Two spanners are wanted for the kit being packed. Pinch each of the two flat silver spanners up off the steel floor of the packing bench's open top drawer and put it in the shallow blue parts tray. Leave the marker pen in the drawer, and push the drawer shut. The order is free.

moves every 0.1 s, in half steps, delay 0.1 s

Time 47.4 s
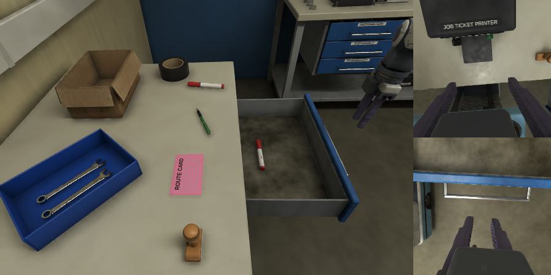C544 R609626389489599501506500600027e588543324 L480551239500600500504500600080e530498186

R505624507
R499612503
R496598502
R496572502
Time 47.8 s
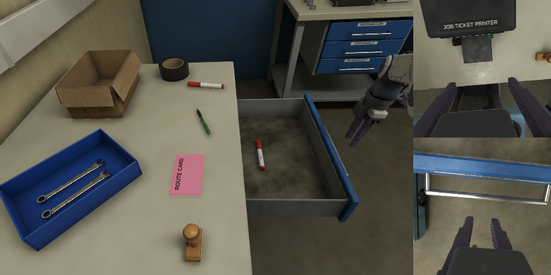C544 R610650390490599500503500600027e590560328 L480551239500600500504500600080e530498186

R496550500
R496526502
R498512501
hold
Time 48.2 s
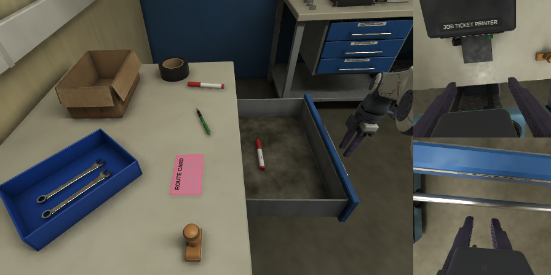C544 R610658391490599500503500600027e590565328 L480551239500600500504500600080e530498186

hold
hold
R497498499
R494498501
R491500499
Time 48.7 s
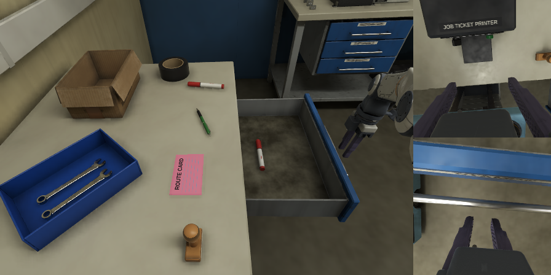C544 R609658391490600501503500600027e590565328 L480551239500600500504500600080e530498186

R489500500
R489500500
R487500501
R487500501
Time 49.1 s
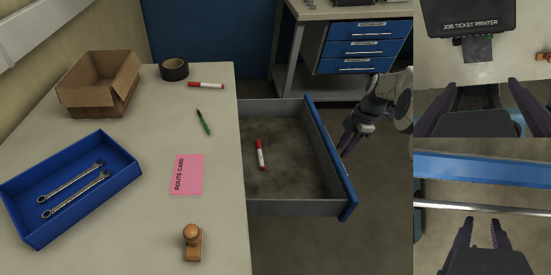C544 R607658391490600501503500600027e589564329 L480551239500600500504500600080e530498186

R487500501
R489500500
R489500500
R489498500
